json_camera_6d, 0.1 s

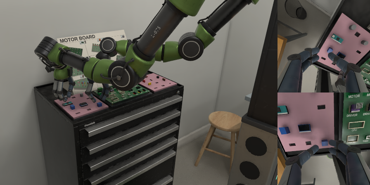R -183 25 1188, -1 90 44, 77 -27 58, 26, tips 0 -22 145, 12 21 147, -12 21 147. L -316 15 1133, -3 91 42, 44 -37 82, 22, tips 0 20 145, 12 -19 146, -12 -19 146. Base. Camera 593, 3 -90 -43
{"right": {"position": [-0.183, 0.025, 1.188], "rotation": [-0.637, -0.344, 0.690, 0.771, -0.274, 0.575], "gripper": 0.026, "thumb": [0.000, -0.022, 0.145], "index": [0.012, 0.021, 0.147], "middle": [-0.012, 0.021, 0.147]}, "left": {"position": [-0.316, 0.015, 1.133], "rotation": [-0.900, -0.210, 0.383, 0.435, -0.369, 0.821], "gripper": 0.022, "thumb": [0.000, 0.020, 0.145], "index": [0.012, -0.019, 0.146], "middle": [-0.012, -0.019, 0.146]}, "base": [0.000, 0.000, 0.000]}

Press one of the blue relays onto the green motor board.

{"right": {"position": [-0.183, 0.025, 1.189], "rotation": [-0.637, -0.344, 0.690, 0.771, -0.274, 0.575], "gripper": 0.026, "thumb": [0.000, -0.022, 0.145], "index": [0.012, 0.022, 0.147], "middle": [-0.012, 0.020, 0.147]}, "left": {"position": [-0.316, 0.016, 1.133], "rotation": [-0.899, -0.211, 0.383, 0.436, -0.369, 0.821], "gripper": 0.022, "thumb": [0.000, 0.019, 0.145], "index": [0.012, -0.019, 0.146], "middle": [-0.012, -0.019, 0.146]}, "base": [0.000, 0.000, 0.000]}
